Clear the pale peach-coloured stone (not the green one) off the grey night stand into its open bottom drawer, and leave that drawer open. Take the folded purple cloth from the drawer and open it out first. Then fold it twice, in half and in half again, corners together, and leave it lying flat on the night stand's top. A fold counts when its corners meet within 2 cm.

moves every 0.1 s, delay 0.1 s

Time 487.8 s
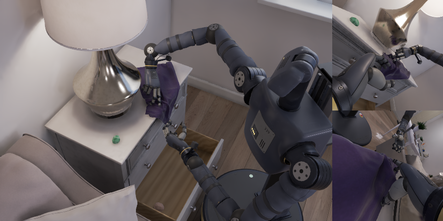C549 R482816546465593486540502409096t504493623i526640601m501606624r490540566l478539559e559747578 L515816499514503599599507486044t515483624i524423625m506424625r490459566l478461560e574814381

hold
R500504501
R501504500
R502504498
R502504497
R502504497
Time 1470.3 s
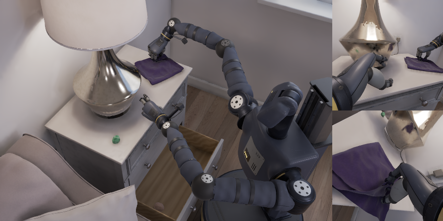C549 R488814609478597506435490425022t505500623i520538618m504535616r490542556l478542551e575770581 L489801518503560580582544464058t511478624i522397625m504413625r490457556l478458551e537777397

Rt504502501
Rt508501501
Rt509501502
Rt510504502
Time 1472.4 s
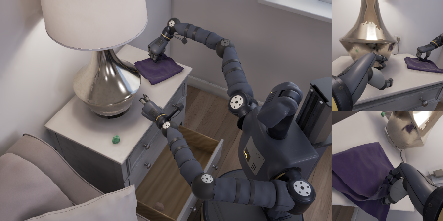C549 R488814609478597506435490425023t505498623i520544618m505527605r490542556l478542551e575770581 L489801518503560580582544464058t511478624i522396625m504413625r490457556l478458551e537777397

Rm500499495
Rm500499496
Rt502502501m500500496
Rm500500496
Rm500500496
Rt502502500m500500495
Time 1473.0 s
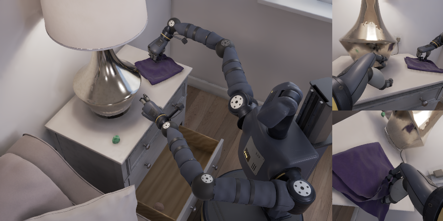C549 R488814609478597506435490425020t505499624i521542616m505526596r490542556l478542551e575770581 L489801518503560580582544464058t511478624i522396625m504413625r490457556l478458551e537777397

Rm500500496
Rm500500496
Rt503502501m500500496
Rt504502501m500501496
Rt505501501m500501496
Rt506501501m500501496
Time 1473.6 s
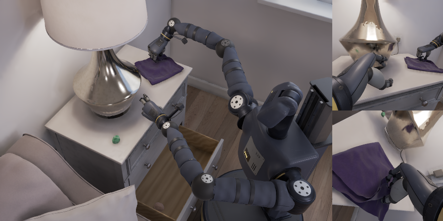C549 R488814609478597506435490425019t506500624i521542616m505526587r490542556l478542551e575770581 L489801518503560580582544464058t511478624i522396625m504413625r490457556l478458551e537777397

Rt507502502m500501496
Rt508504502m500501496
Rt508503501m500501496
Rt508499500m500501496
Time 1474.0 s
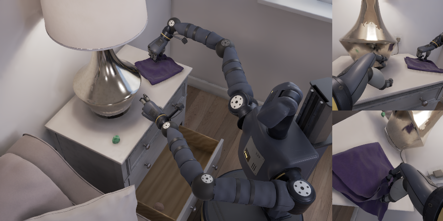C549 R488814609478597507435490425019t509501625i521542616m505528582r490542556l478542551e575770581 L489801518503560580582544464058t511478624i522396625m504413625r490457556l478458551e537777397

Rt507497500m500502496
Rm500502496
Rm500502496
Rm500502496
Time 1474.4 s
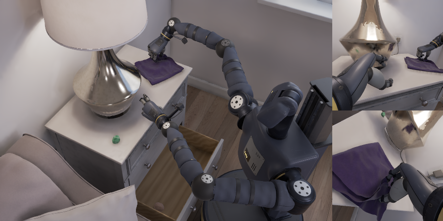C549 R488814609478597507435490425021t512500625i521542616m506530576r490542556l478542551e575770581 L489801518503560580582544464058t511478624i522396625m504413625r490457556l478458551e537777397

hold
R500499501m500502497
R501495502m500502497
R502491503m500502497
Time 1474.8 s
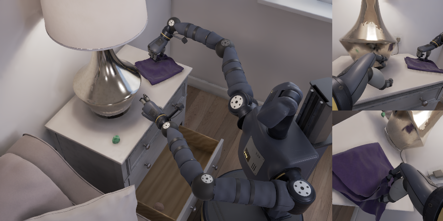C549 R488813610478597506435490425024t515499625i521542616m505533572r490542556l478542551e574770581 L489801518503560580582544464058t511478624i522396625m504413625r490457556l478458551e537777397

R503488505m500503497
R505486508m500503497
R506486511m500503497
R508486515m500503497
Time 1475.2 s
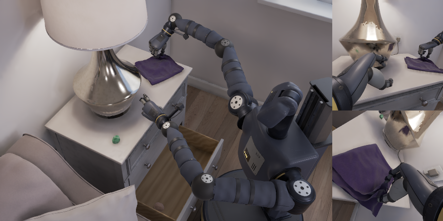C549 R490808612478597506435490425026t517498625i521542616m505536568r490542556l478542551e574770580 L489801518503560580582544464058t511478624i522396625m504413625r490457556l478458551e537777397

R509487518m500503497
R507490514m500503498
hold
R501499501
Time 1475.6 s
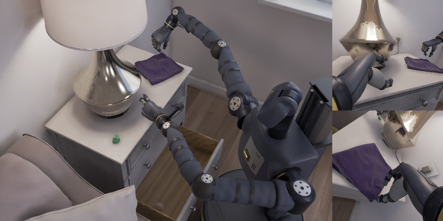C549 R493803619478597506435489425028t517498625i520542616m505540564r490542556l478542551e568771580 L489801518503560580582544464058t511478624i522396625m504413625r490457556l478458551e537777397

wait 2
Rt499503500
Rt509505501i500509504m500499503
Rt539529497i503539510m500501528r500496509l501498502
Rt555554482i505575499m499537559r499505544l501497522
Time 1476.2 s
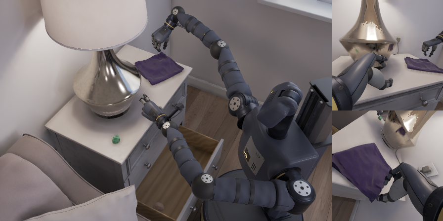C549 R493803619478597506435490425026t522502626i521548619m505539567r490542556l478542551e568771580 L489801518503560580582544464058t511478624i522396625m504413625r490457556l478458551e537777397

Rt543574463i505580482m499597544r494549563l493518548
Rt507574455i503559471m499604511r491605530l483564543
Rt486551467i501527480m500572478r494590501l478581511
Rt485523485i500506495m500517490l484552492
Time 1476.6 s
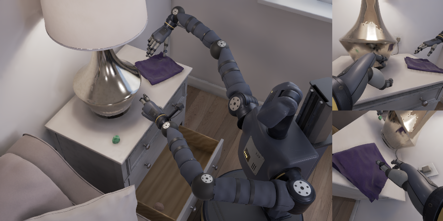C549 R493803619478597506435490425035t574587583i526637603m504637617r483616618l467580606e568771580 L489801518503560580582544464058t511478624i522396625m504413625r490457556l478458551e537777397

Rt491506498i497491509r501510491l496517491
Rt495492507i492467523m499469516r501489507l499501499
Rt489477512i491436526m500421505r503440515l506472511
Rt479464510i495422513m502409472r506408486l516435498
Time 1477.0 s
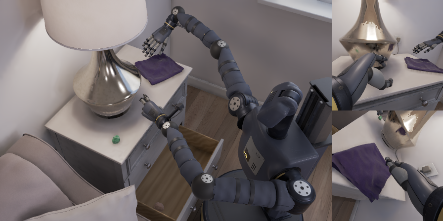C549 R493803619478597506435490425011t558596581i520618618m504625621r483630610l458613594e568771580 L489801518503560580582544464058t511478624i522396625m504413625r490457556l478458551e537777397

Rt468456498i498446502m503437454r506423454l519431469
Rt475468493i500476497r504465451l509458460
Rt485481495l506490470
Rt493492498i500497499m500498493r500500492l503499492
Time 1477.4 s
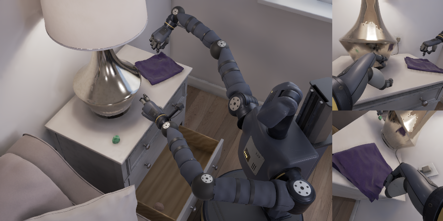C549 R493803619478597506435490425000t526550583i516554626m506544581r490540571l476538567e568771580 L489801518503560580582544464058t511478624i522396625m504413625r490457556l478458551e537777397

Rt496496498i501496499m500500494r500500497l501500495
R502500500498502500500i501496499m500500496
R504501499495504500500i501496499
R506502499493505501500i500498499
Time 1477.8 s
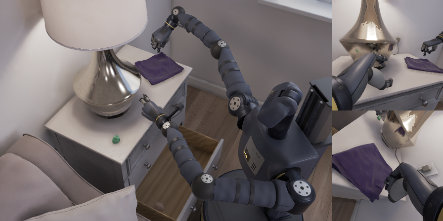C549 R494804619478597504433488427000t521545581i517549625m506544575r490540566l478539560e568771580 L489801518503560580582544464058t511478624i522396625m504413625r490457556l478458551e537777397

R507502499492506501500
R507502499492507501500
R506502499492507500500i500498500
R507502499491506500500
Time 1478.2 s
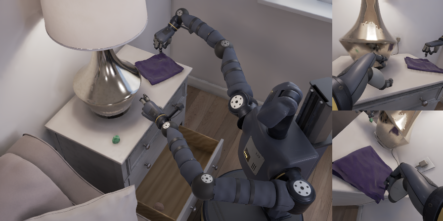C549 R496805618476597495427479436000t521544581i517548624m506544574r490540566l478539559e573771581 L489801518503560580582544464058t511478624i522396625m504413625r490457556l478458551e537777397

R506503499492506501500
R506506498493506501500i500501500
R506510497494505500500
R503513497496503500500
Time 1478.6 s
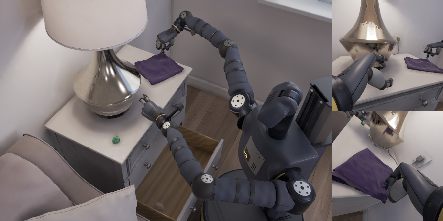C549 R499807617475596485421471446000t521544581i517546624m506544574r490540566l478539559e578771581 L489801518503560580582544464058t511478624i522396625m504413625r490457556l478458551e537777397

R501514497i500499500
R500512497499500500500
R501510497i500499500
R500506498i500501500
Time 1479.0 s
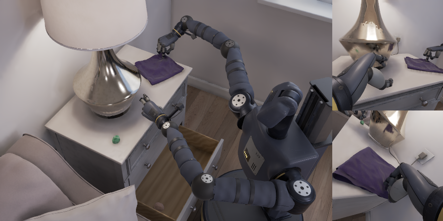C549 R499813616474595483420469448000t521544581i517547624m506544574r490540566l478539559e581772582 L489801518503560580582544464058t511478624i522396625m504413625r490457556l478458551e537777397

hold
hold
hold
R500501500i500502501
hold
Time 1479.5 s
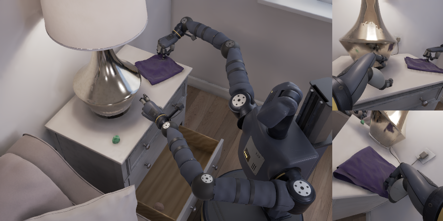C549 R499814615474595483420469448000t521544580i518546624m506544574r490540566l478539559e582773582 L489801518503560580582544464058t511478624i522396625m504413625r490457556l478458551e537777397

R500501500
hold
R500501499
R500501499
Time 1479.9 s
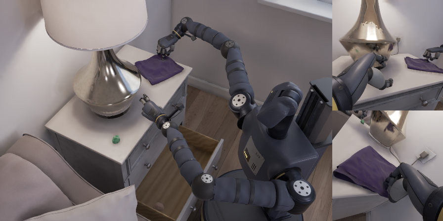C549 R499814616474595483420469448000t521544580i518547624m506544574r490540566l478539559e581773582 L489801518503560580582544464058t511478624i522396625m504413625r490457556l478458551e537777397

R501501500
hold
R500500500
Ri499500500
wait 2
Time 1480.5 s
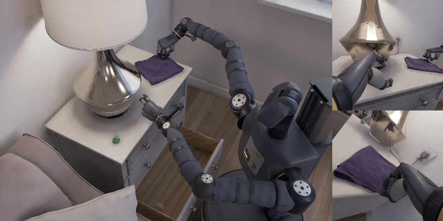C549 R499815616474595483420469448000t521544580i517548624m506544574r490540566l478539559e582773582 L489801518503560580582544464058t511478624i522396625m504413625r490457556l478458551e537777397

hold
R500500500
R501501501
R501502503
R501501505
R502501506
R502502508
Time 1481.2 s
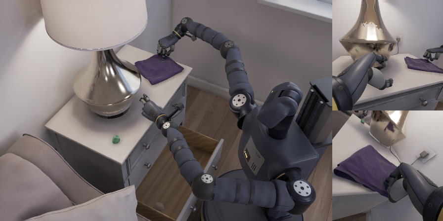C549 R500815617474595483420469448000t521544580i517548625m506544574r490540566l478539559e580774582 L489801518503560580582544464058t511478624i522396625m504413625r490457556l478458551e537777397

R503502508
R502502507
R502502507i500499500
R501503505
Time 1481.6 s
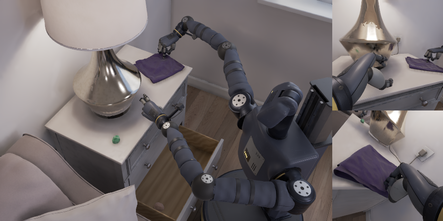C549 R501815620474595483421469448000t521544580i517549625m506544574r490540566l478539559e577775582 L489801518503560580582544464058t511478624i522396625m504413625r490457556l478458551e537777397

R501503503
hold
hold
hold
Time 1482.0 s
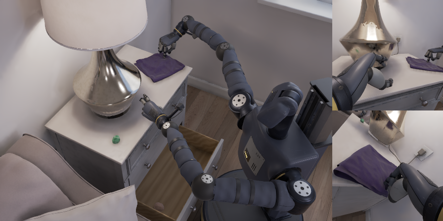C549 R501815621474595483421469448000t521544580i517548625m506544574r490540566l478539559e576776582 L489801518503560580582544464058t511478624i522396625m504413625r490457556l478458551e537777397

Ri500499500
R500502501
R500495501
R500485501500501500500
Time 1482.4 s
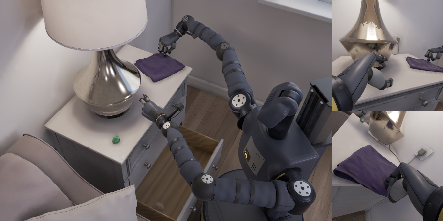C549 R501815621474595483420469448000t521544580i517549625m506544574r490540566l478539559e576776582 L489801518503560580582544464058t511478624i522396625m504413625r490457556l478458551e537777397

R502479502499502503500
R505480504498502506500
R506488506497503508500
R507496507496504510500
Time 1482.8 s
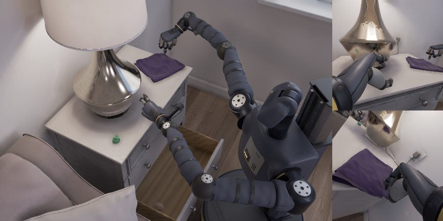C549 R502808622470594482421465450000t521544580i517548624m506544574r490540566l478539559e577774582 L489801518503560580582544464058t511478624i522396625m504413625r490457556l478458551e537777397

R507499507496504510500
R507499507496504510500
R507499507497504510500
R507499507496504510500
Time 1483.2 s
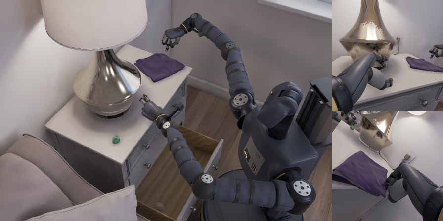C549 R505806625455587479424451457000t521544580i517547624m506544574r490540566l478539559e583777582 L489801518503560580582544464058t511478624i522396625m504413625r490457556l478458551e537777397

R507499508496504510500
R507499508496504509500
R507500507497504509500
R507500506497504510500
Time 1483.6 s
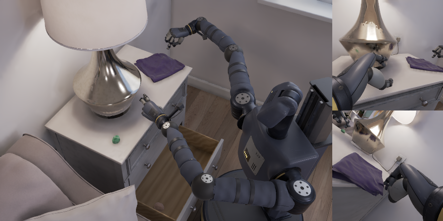C549 R507806629441578477430437465000t521544580i517547624m506544574r490540566l478539559e587781583 L489801518503560580582544464058t511478624i522396625m504413625r490457556l478458551e537777397

R507501506496504510500
R506503506496504509500
R506505505497503508500
R506506505497503508500
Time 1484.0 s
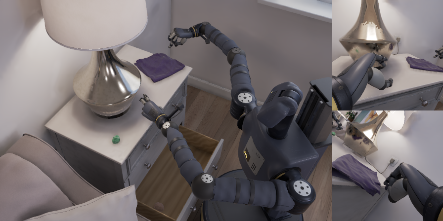C549 R509806632429567478439426473000t521544580i517547624m506544574r490540566l478539559e591786583 L489801518503560580582544464058t511478624i522396625m504413625r490457556l478458551e537777397

R506507505497504509500
R505508504497504509500
R505508504497503508500
R505508504497503508500
